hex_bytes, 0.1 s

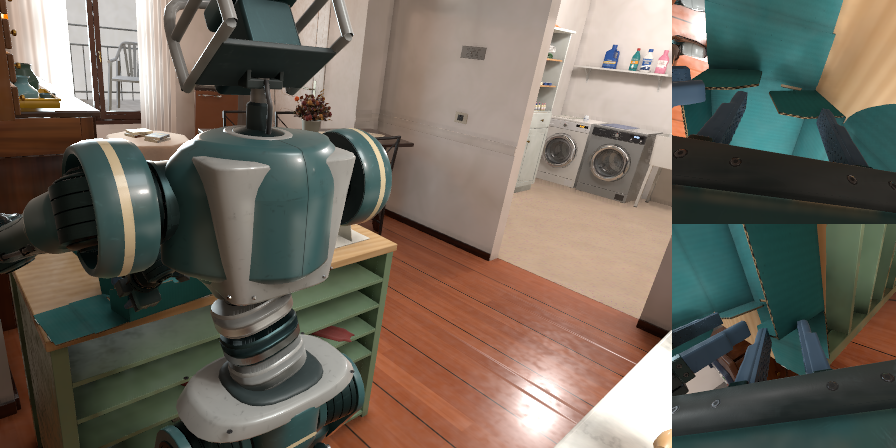R -425 594 960, -52 69 50, 50 72 -48, 30. L -499 574 1033, -2 100 2, -72 -2 70, 78. Base. Camera 663, 4 36 93, 99 -10 0

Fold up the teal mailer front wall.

800800800800800800BED7FD7D281F800800800604800800800
